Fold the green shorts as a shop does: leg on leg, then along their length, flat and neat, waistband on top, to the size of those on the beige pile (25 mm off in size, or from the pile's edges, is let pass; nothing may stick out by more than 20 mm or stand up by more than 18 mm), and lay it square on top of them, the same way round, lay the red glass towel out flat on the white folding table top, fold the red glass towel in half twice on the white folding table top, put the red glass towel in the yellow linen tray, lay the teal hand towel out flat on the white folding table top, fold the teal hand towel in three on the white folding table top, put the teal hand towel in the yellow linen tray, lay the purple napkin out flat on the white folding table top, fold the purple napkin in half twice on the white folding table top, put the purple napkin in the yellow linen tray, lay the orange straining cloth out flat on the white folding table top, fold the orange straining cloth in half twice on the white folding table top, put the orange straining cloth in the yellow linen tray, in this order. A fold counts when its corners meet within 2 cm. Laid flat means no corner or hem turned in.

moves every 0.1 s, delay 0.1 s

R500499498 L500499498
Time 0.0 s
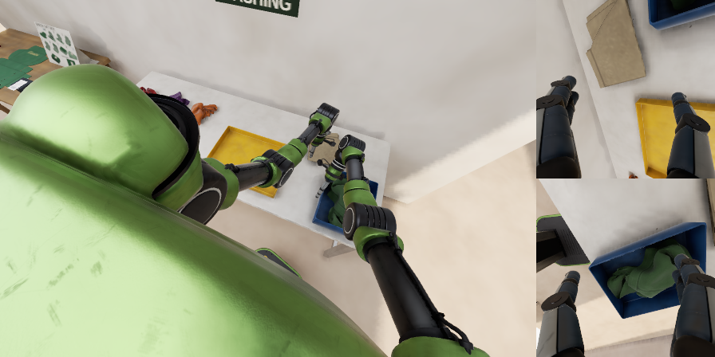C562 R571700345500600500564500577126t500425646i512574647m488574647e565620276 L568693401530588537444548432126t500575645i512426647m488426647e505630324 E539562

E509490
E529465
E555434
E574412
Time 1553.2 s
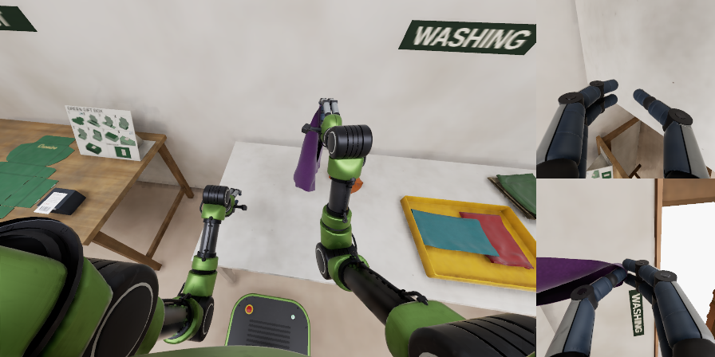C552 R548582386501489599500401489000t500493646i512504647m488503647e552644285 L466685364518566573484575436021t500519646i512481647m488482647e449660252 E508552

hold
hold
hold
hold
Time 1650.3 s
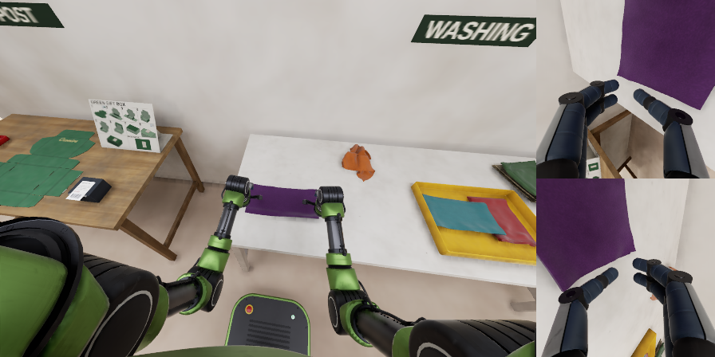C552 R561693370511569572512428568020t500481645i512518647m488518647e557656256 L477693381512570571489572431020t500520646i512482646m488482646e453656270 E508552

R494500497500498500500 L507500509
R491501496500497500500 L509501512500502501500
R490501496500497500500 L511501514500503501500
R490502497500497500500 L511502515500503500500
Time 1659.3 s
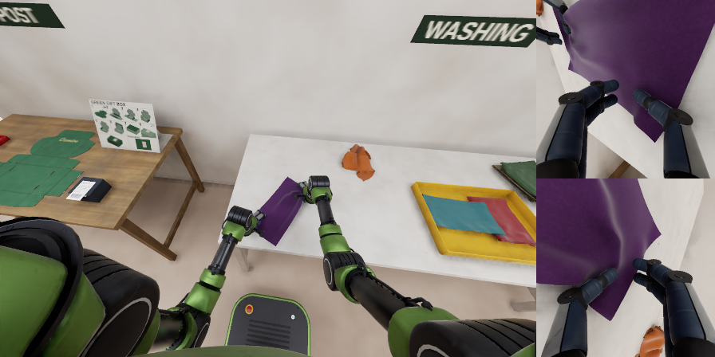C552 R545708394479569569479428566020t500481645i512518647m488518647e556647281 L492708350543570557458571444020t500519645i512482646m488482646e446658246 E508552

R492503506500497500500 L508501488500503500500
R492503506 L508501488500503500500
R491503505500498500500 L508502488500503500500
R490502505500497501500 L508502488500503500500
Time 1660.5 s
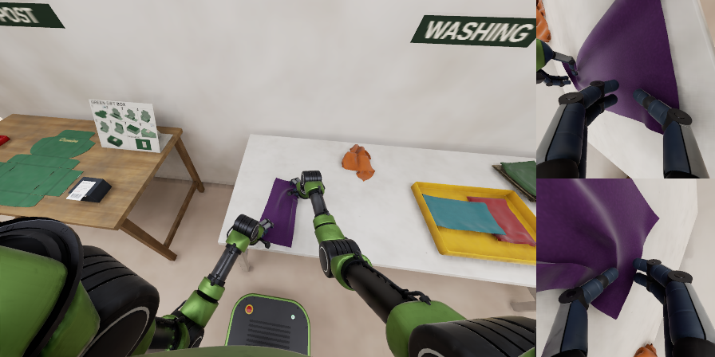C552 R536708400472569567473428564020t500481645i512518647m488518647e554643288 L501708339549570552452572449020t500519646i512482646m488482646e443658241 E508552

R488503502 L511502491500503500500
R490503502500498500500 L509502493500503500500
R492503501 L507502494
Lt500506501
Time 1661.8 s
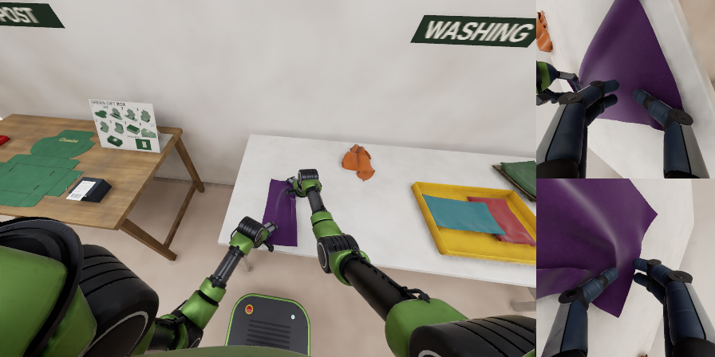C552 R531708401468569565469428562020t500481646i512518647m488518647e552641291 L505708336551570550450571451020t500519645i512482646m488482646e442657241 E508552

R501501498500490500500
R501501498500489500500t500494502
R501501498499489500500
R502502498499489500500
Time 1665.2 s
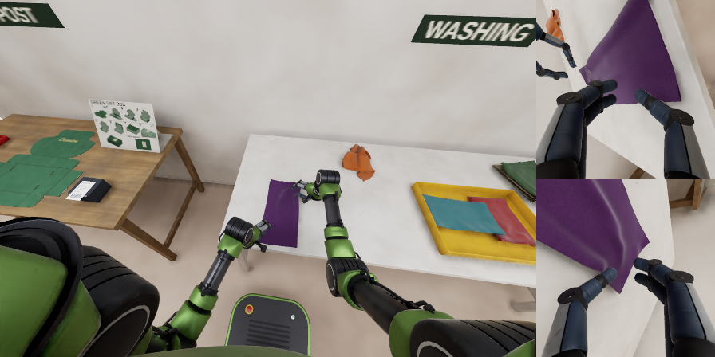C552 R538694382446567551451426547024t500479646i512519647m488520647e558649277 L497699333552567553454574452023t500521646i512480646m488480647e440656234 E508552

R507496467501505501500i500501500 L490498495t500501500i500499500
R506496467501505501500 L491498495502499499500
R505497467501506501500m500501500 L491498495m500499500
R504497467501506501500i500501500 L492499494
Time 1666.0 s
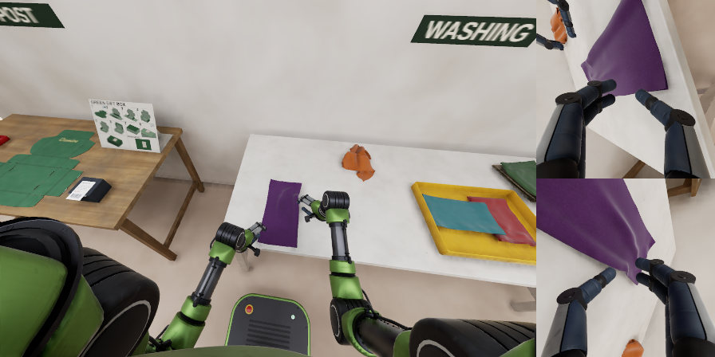C552 R541692359453565560460424551027t500478646i512522647m488522647e558657252 L492698330552564556456577453027t500522646i512479647m488478647e438654227 E508552

R496500466502505501500t500498500i500502500m500502500 L498499492502498498500t500502500i500497500m500498500
R496501466502505501500 L498500492502498498500i500498500
R496501466502505501500t500498500i500502500m500502500 L498500492502498498500t500502500i500498500m500498500
R495502467502505501500 L498500492502498499500
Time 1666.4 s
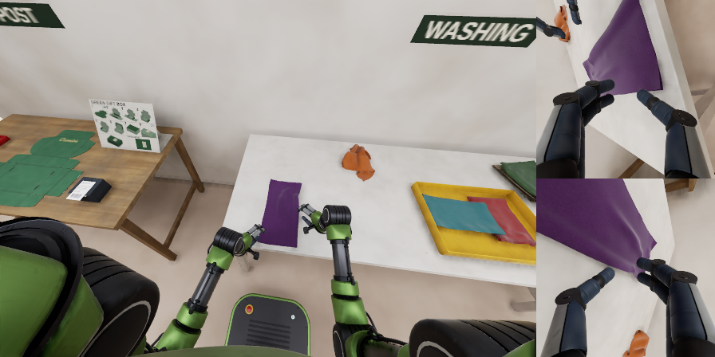C552 R540692348456563565465422552031t500476646i512523647m488523647e558658238 L491698327552562559459579454031t500524646i512476647m488477647e437653223 E508552

R495501467502505501500t500498500i500502500m500502500 L498500492501498499500t500502500i500498500m500498500
R496502467502505501500 L498500492502497499500
R496502467502504501500t500498500i500502500m500502500 L498501491502497498500t500502500i500498500m500498500
R496503467502504502500 L498501490
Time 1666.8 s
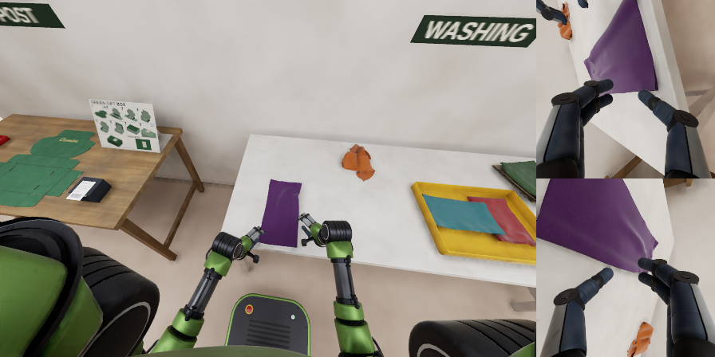C552 R539693337460561569469421552034t500474646i512525647m488525647e558657224 L490698325551560561461580454034t500526646i512475647m488475647e435652220 E508552

R497503467502505502500t500497499i500502499m500502499 L498501491502498498500t500502500i500498500m500497500
R496504467502505502500 L498501490502498499500t500502500i500498500m500498500
R496504467503506501500t500497500i500503500m500503500 L498501490502497499500t500503500i500497500m500497500
R495506467503506501500t500498500 L498502489502497498500
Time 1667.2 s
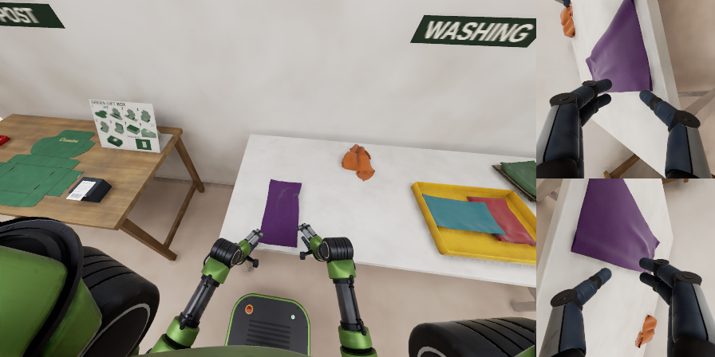C552 R538694326463558572474419552039t500471645i512527646m488527646e559654210 L489698322551558564464582455039t500529646i512473647m488472647e432650216 E508552

R495507467503507502500t500496500i500505500m500505500 L498502489502497498500t500503500i500496500m500497500
R495509470502507504500t500496500 L499504488502496496500t500504500i500496500m500496500
R494510473502508506500 L500506488501494494500
R490515479502509508500t500493500i500507500m500507500 L502511488500492491500t500507500i500493500m500493500
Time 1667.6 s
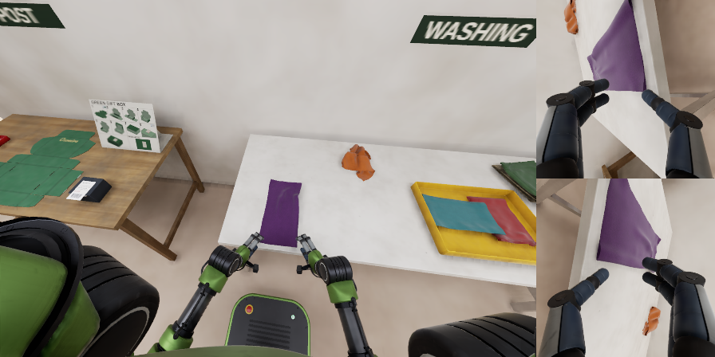C552 R536697315468555577481416551047t500467645i512531646m488531646e563649197 L489699318550554568469584456046t500532646i512469647m488469647e428647212 E508552

R487520484502510510500t500496500i500504500m500504500 L504516489499491490500t500503500i500497500m500497500
R484524488502510511500t500491500i500509500m500509500 L506520490498491489500t500509500i500491500m500491500
R483525490501509510500t500497500i500504500m500504500 L507521491498491490500t500503500i500497500m500497500
R485522492501507508500t500493500i500508500m500508500 L507519493499493491500t500508500i500492500m500492500
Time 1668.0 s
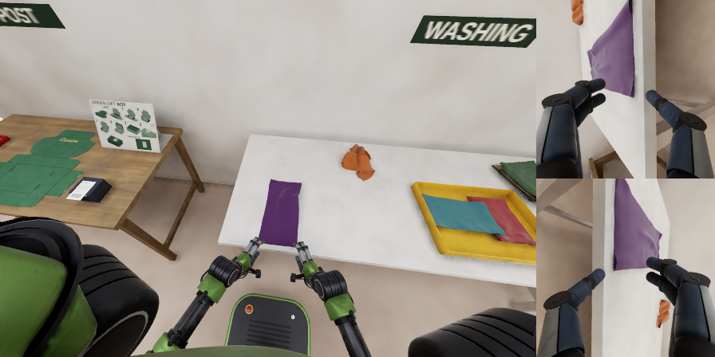C552 R532703310471549582497414551060t500461646i512538646m488538646e570645192 L490705315548549572484586452059t500539646i512463647m488463647e424645210 E508552

R489517494501505507500t500495500 L505515494499495493500
R494510497 L503509496
hold
R499501499
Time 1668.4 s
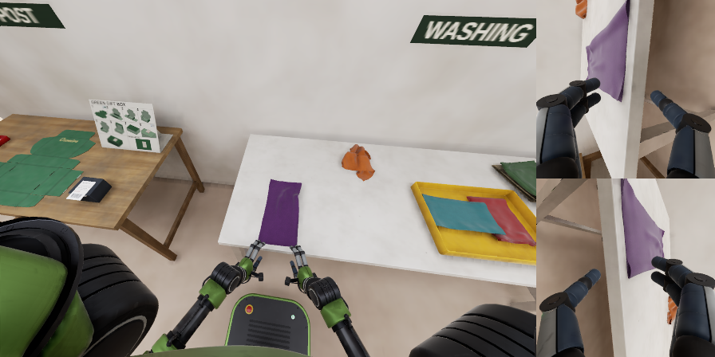C552 R528709308473546584506413550071t500455646i512544646m488544646e576645192 L492709313548547575493587450070t500544646i512457647m488457647e421644211 E508552

L500500499500499500500i500499500
hold
L500500500500500500500
hold
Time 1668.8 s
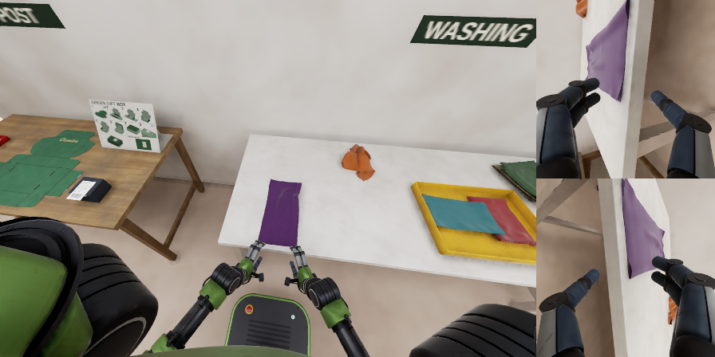C552 R528709308472546584506413550072t500455646i512544646m488544646e576645192 L492710313547547575494587450071t500545646i512456647m488457647e420644211 E508552

hold
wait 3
R500500501 L500500501
hold
R500500501 L501500501
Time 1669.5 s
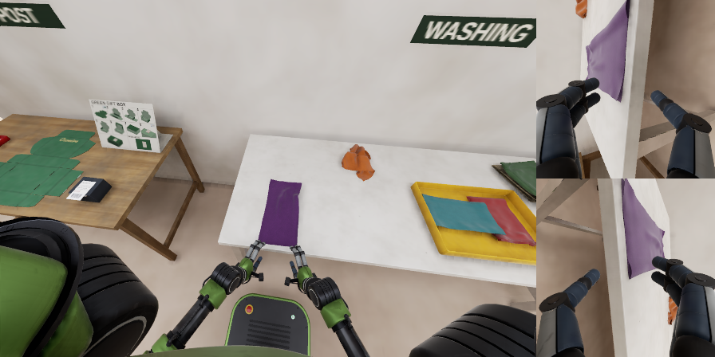C552 R528709308472546584506413550072t500455646i512544646m488544646e576645192 L492710313547547575494586450071t500545646i512456647m488457647e421644211 E508552

hold
hold
hold
R498503501500501500500 L499502501
R497506501 L499504501t500501500i500499500m500499500
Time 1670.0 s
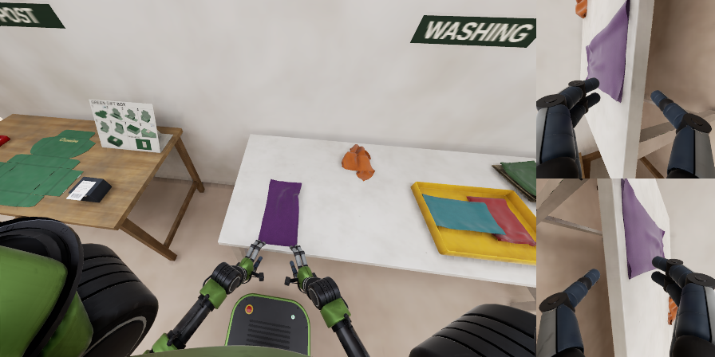C552 R528709308472546584506413550072t500455646i512544646m488544646e576645193 L492710313547547575494586450071t500545646i512456647m488457647e421644211 E508552

R496510503 L499508502
R496512504t500499500i500501500m500501500 L499510503m500498500
R497514507 L500512506i500499500
R498513509 L501512508
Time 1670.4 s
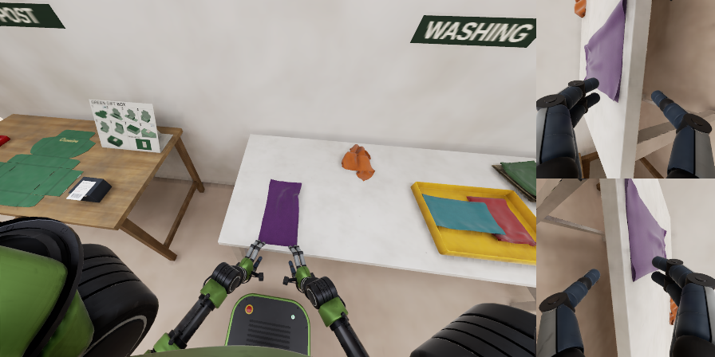C552 R527712309473546584506413550072t500455646i512544646m488544646e576646195 L492712314547547575493586450072t500545646i512456647m488456647e422645212 E508552

R500512511 L501512510
R501511512 L501510512
R501510512 L502510512
R501510511 L502511510
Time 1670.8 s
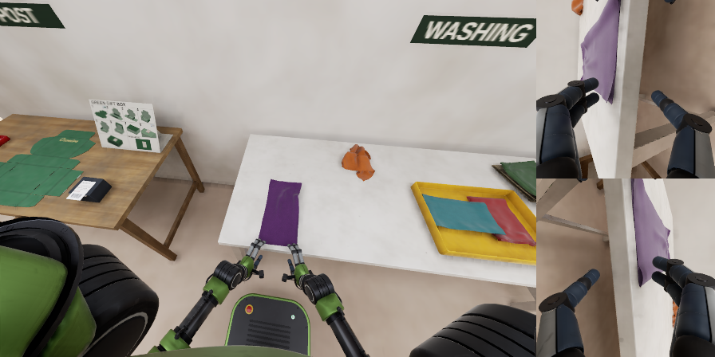C552 R526716312473546585506413549073t500454646i512544646m488544646e574648198 L492716317548546575494587450073t500545646i512455647m488455647e426647214 E508552

R501509508500501500500 L501511506
R501509505 L500509503
L500505501
hold
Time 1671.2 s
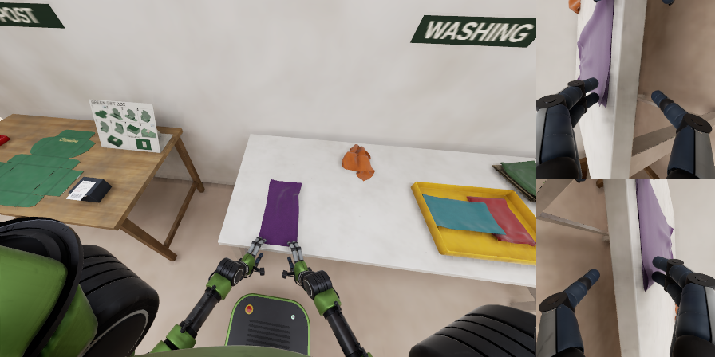C552 R527720315474546585507413550073t500454646i512544646m488544646e571650201 L493720320548547575494586450073t500545646i512455647m488455647e428649216 E508552

hold
hold
R500500500 L500501500
R500501500
R500502500 L500502500
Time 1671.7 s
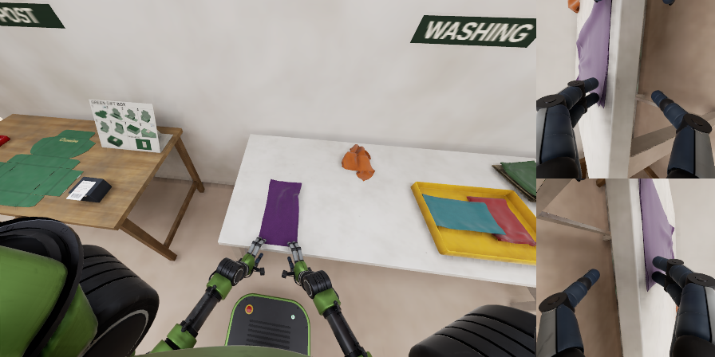C552 R527720316474546585507413550073t500454646i512544646m488544646e571650201 L493720320547547575494586450073t500545646i512455647m488455647e428649216 E508552

R500502500 L499502500
R500502500 L499502500
L500502500
hold
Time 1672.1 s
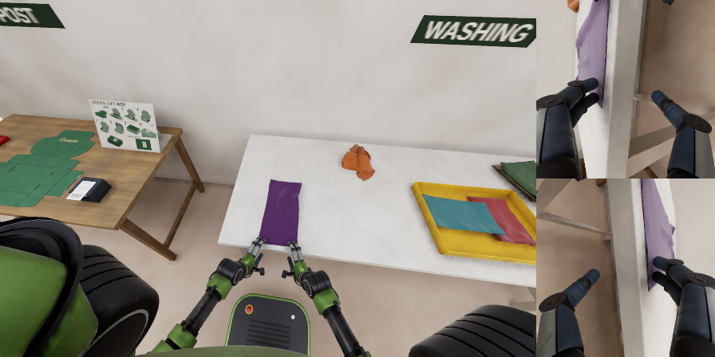C552 R527721316474546585507413550073t500454646i512544646m488545646e571650201 L492721320547547575494586450073t500545646i512455647m488455647e429649216 E508552

hold
Lm500501500
hold
Lm500502500
hold
R500501499 L500501499
R500502498 L499501498
R500502496 L499502495
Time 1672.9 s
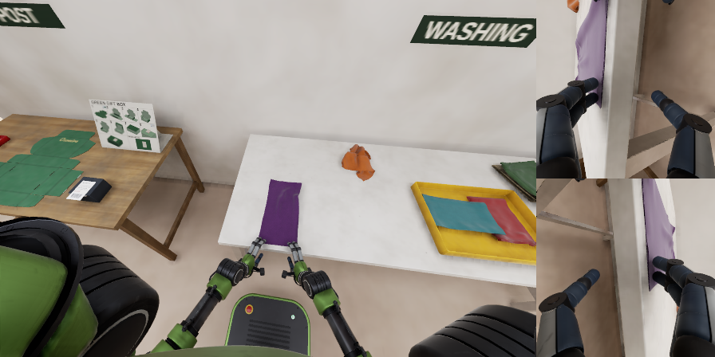C552 R527721316474546585507413549074t500454646i512544646m488546646e571650201 L493722320547546575494587450074t500545646i512455647m488454647e428649216 E508552

R499501493m500499501 L499501493m500503500
R499500491m500498501 L499500491
R499500491m500497501 L499500490m500505500
R499500491m500496500 L499500490
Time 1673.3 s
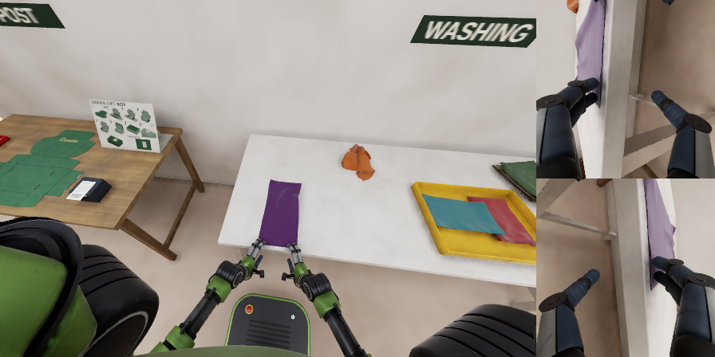C552 R527722313474546585507413549075t500454646i512544646m488547647e572650200 L492722317547547575493587450074t500545646i512455647m488453647e427648215 E508552

R499500491 L499501491
R498500491m500495500 L498501491m500506500
R499500491 L498500491
R499500490m500495500 L499500490
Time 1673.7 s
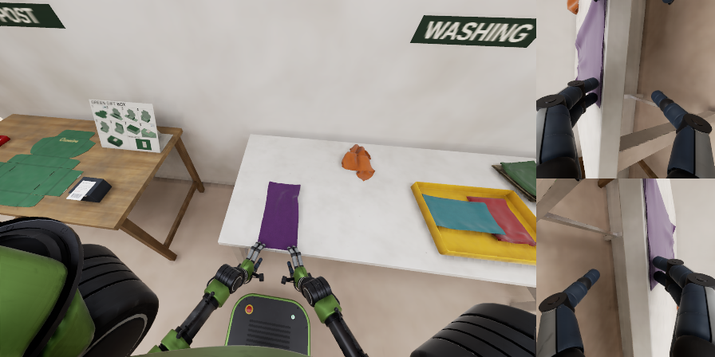C552 R526722310474546585507413549074t500454646i512544646m488547647e575648199 L492722314547546575494587450074t500545646i512455647m488453647e425647214 E508552

R499500490m500494499 L499500490
R499500492 L499501492m500507500
R499500494m500494499 L499501494
hold
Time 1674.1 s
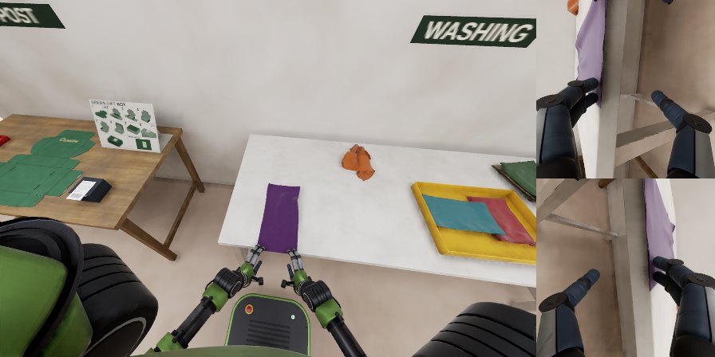C552 R526721307474546585507413549074t500454646i512544646m488546646e577647198 L491722311547546575493587450074t500545646i512455647m488454647e422646213 E508552

R500501498 L500501498
Rm500495500 Lm500507499
Lm500508499
hold
hold
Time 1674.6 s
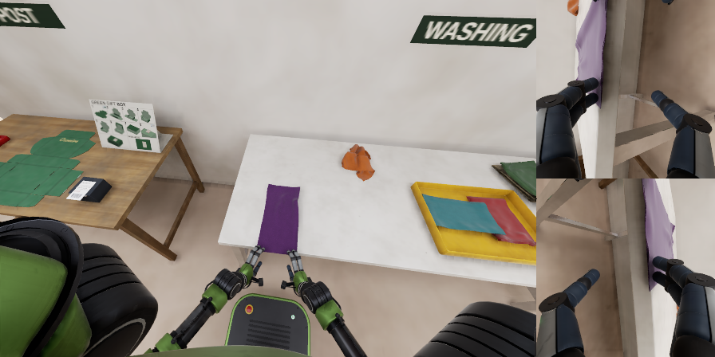C552 R526721307474546585507413549073t500454646i512544646m488545646e578647197 L491722311548546575493587451074t500545646i512455647m488454646e421645213 E508552

R501501501502500500500t500503500i500497500m500497501 L500500501502500500500t500497500i500503500m500504501
R501500502504499500500m500496500 L500499502505500500500m500505501
R501499504508499499500i500497500 L500497504508500499500m500501501
R501498505510499499500t500508500i500491500m500488500 L501496506510499499500t500492500i500508500
R501496505510500499500t500512500i500488500m500488500 L501494507510499499500t500488500i500512500m500499500
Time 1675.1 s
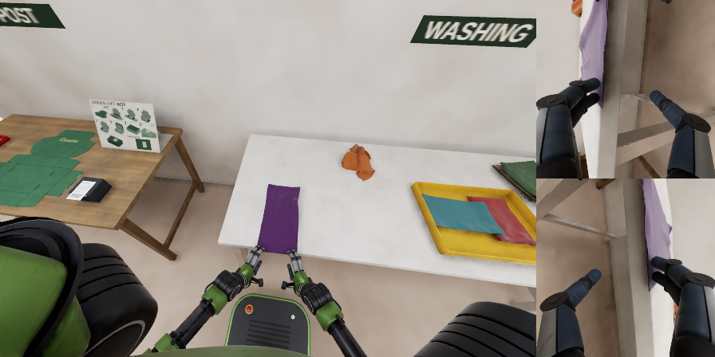C552 R526721307473542587506411545069t500457646i512542646m488544646e579647197 L491721311548542577494589455069t500543646i512458647m488456647e419645214 E508552

R500493504507500499500t500512500i500488500m500488500 L501492506507500499500t500488500i500512500
R500492503t500512500i500488500m500488500 L501491504t500488500i500512500
R500491503500500500500t500512500i500488500m500488500 L501491503t500487500i500512500
R501490503497500501500t500512500i500488500m500488500 L501491502498500500500t500487500i500513500
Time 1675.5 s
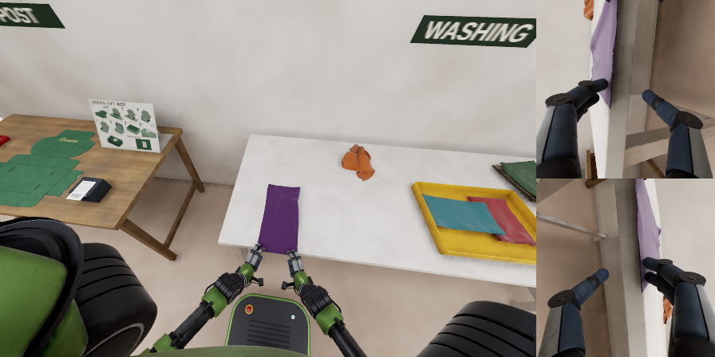C552 R526719309474534590505407537045t500469646i512530647m488532647e580646197 L492719313548535581495593463051t500531646i512470647m488455647e418645214 E508552

R501490503496500501500t500513500i500488500m500488500 L500490502496500500500t500487500i500513500
R501490503494500501500t500512500i500488500m500488500 L500490502494500501500t500489500i500513500
R500490502494500501500t500506500i500495500m500495500 L500490502493500501500t500494500i500506500
R500491502494500501500t500506500i500495500m500494500 L500491502494500501500t500494500i500506500
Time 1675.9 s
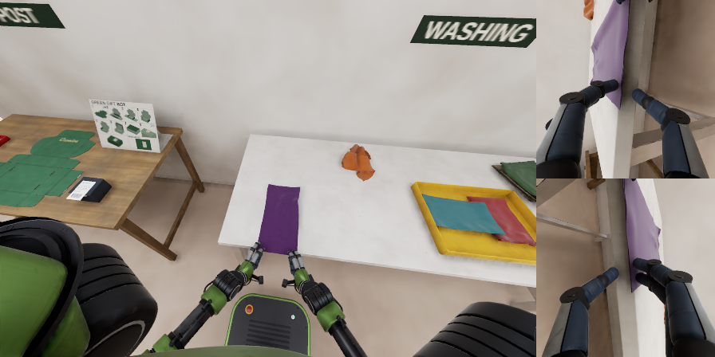C552 R527716309473538589505409541017t500484646i512516647m488519647e578646196 L492715314548538579495591460029t500516646i512484647m488455647e419645213 E508552

R500493502495500501500t500506500i500495500m500494500 L500493502495500500500t500494500i500506500
R500496501 L501496502497500500500t500494500
Rt500506500i500494500m500494500 L501498501t500494500i500506500
Rt500506500i500494500m500494500 Lt500494500i500506500
